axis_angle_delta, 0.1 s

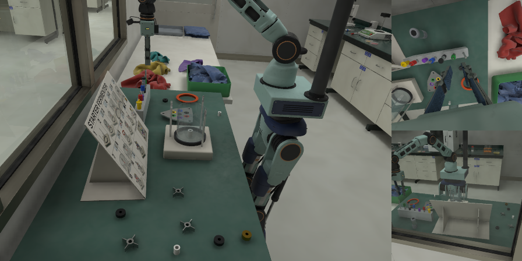R 600 -244 224, -1 0 -100, 11 -99 0, 30. Base. Camera 443 1136 642, -7 -86 -50, -100 3 8

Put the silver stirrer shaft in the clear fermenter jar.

position: 1.5 -2.9 -1.3; rotation: -0.17 -0.83 -0.53 0.9
